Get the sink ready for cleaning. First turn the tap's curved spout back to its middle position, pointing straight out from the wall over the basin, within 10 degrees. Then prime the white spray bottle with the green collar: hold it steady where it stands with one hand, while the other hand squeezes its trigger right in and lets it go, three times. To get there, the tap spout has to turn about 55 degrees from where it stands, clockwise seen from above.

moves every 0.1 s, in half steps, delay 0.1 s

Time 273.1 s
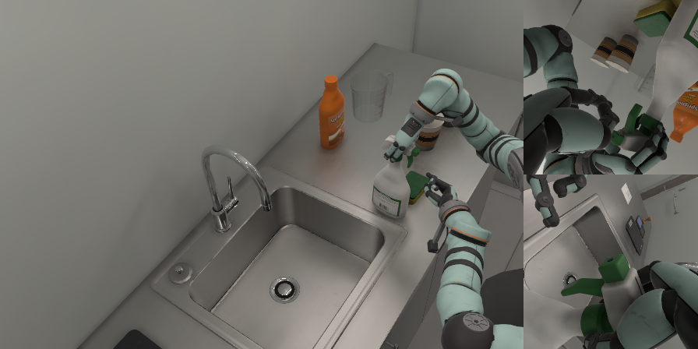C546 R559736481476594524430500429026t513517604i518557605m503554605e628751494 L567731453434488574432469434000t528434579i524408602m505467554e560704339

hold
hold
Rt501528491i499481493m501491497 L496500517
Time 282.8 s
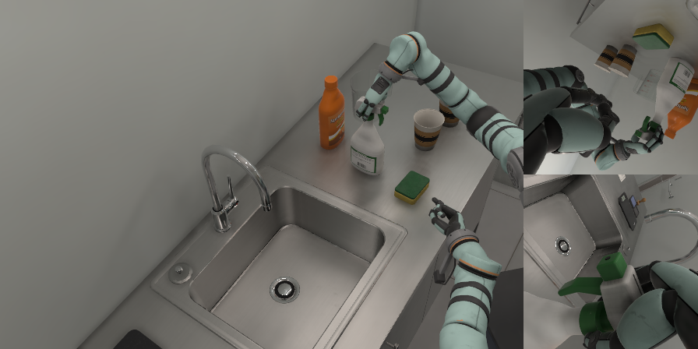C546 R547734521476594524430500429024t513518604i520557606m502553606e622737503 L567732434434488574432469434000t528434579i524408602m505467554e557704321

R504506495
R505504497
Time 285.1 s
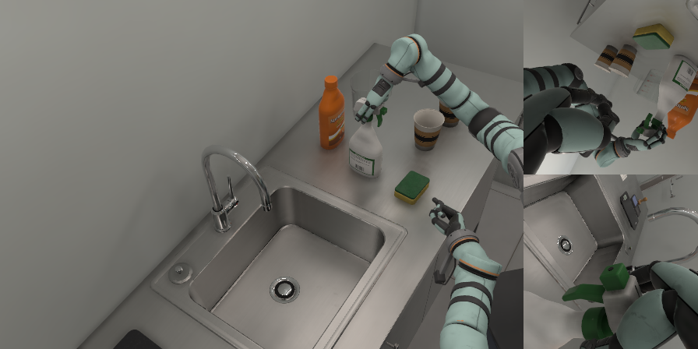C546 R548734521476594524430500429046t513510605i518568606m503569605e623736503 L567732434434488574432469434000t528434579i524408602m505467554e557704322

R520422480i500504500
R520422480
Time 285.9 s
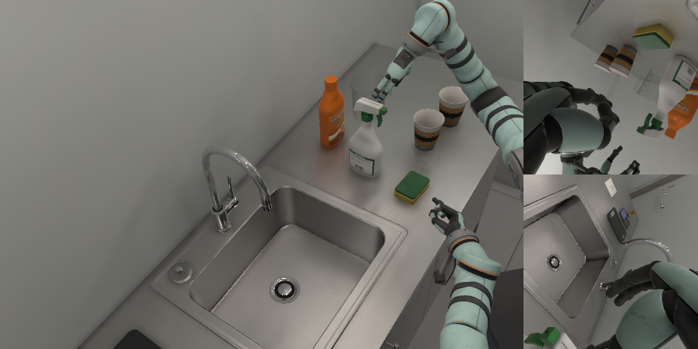C546 R558706507476594524430500429060t513503605i518576606m503576605e624723507 L567732434434488574432469434000t528434579i524408602m505467554e557704322

R509498487
hold
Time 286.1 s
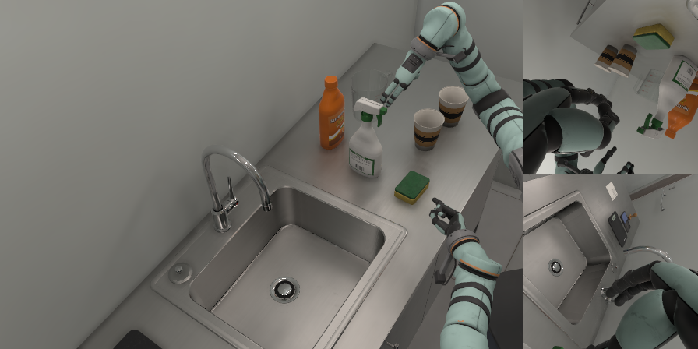C546 R561706503476594525430500429060t513503605i518576606m503576605e625724507 L567732434434488574432469434000t528434579i524408602m505467554e557704322

R501498498
hold
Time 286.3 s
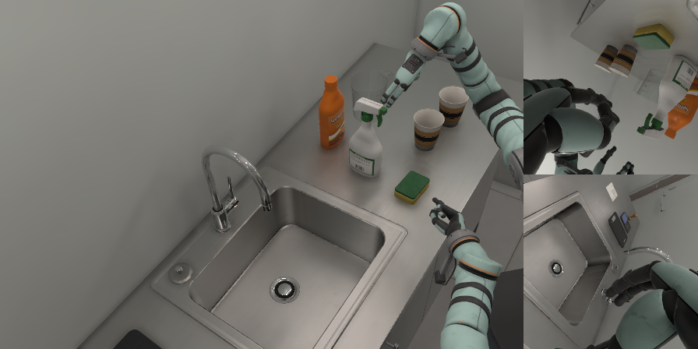C546 R561706503476594524430500429060t513503605i518576606m503576605e624724507 L567732434434488574432469434000t528434579i524408602m505467554e557704322

hold
hold
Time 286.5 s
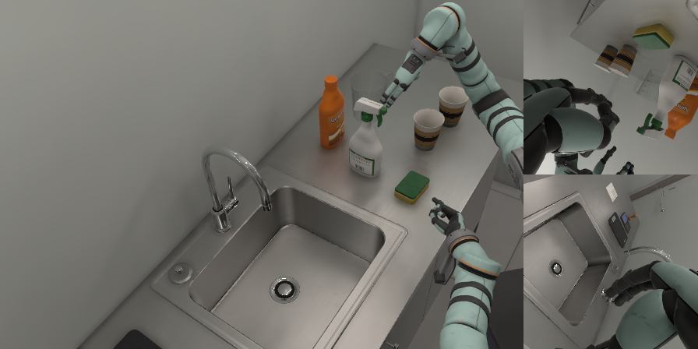C546 R561706503476594524430500429060t513503605i518576606m503576605e624724507 L567732434434488574432469434000t528434579i524408602m505467554e557704322

hold
hold
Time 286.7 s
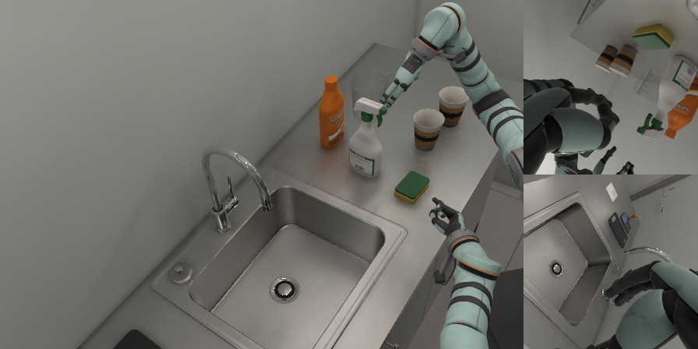C546 R561706503476594524430500429060t513503605i518576606m503576605e624724507 L567732434434488574432469434000t528434579i524408602m505467554e557704322

hold
hold
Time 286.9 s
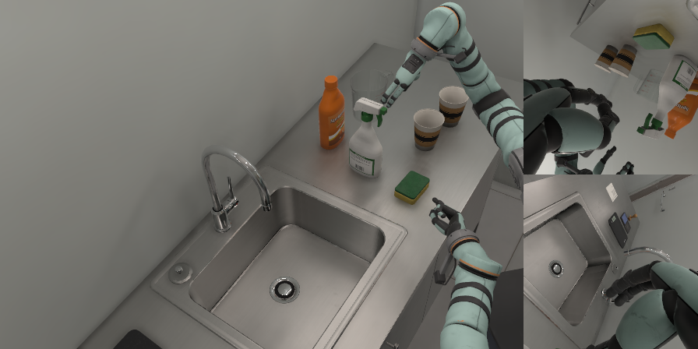C546 R561706503476594524430500429060t513503605i518576606m503576605e624724507 L567732434434488574432469434000t528434579i524408602m505467554e557704322

hold
hold
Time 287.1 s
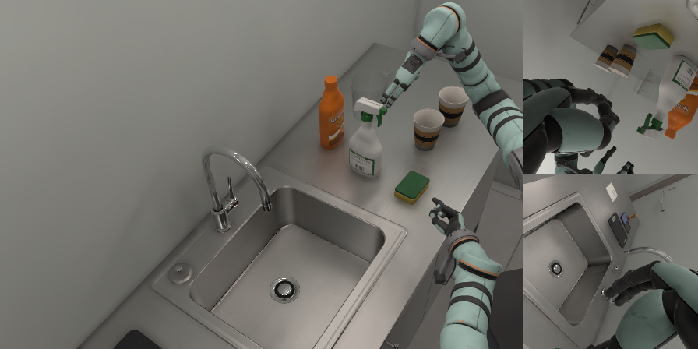C546 R561706503476594524430500429060t513503605i518576606m503576605e624724507 L567732434434488574432469434000t528434579i524408602m505467554e557704322

hold
hold
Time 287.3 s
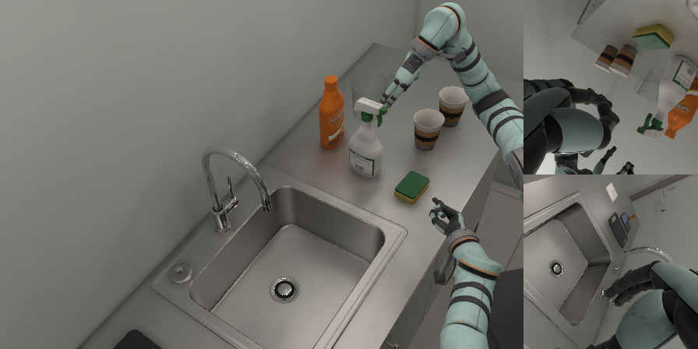C546 R561706503476594524430500429060t513503605i518576606m503576605e624724507 L567732434434488574432469434000t528434579i524408602m505467554e557704322

done
